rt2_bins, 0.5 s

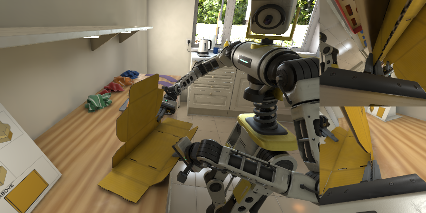R 440 -97 54, 45 77 -46, 89 -45 12, 2. L 367 158 31, 33 -71 -62, 63 -32 71, 3. Base. Camera 448 740 487, -2 -92 -40, -100 1 2

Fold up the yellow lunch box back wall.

0 120 131 127 106 85 130 255 128 128 128 128 128 128 255 128 128 128
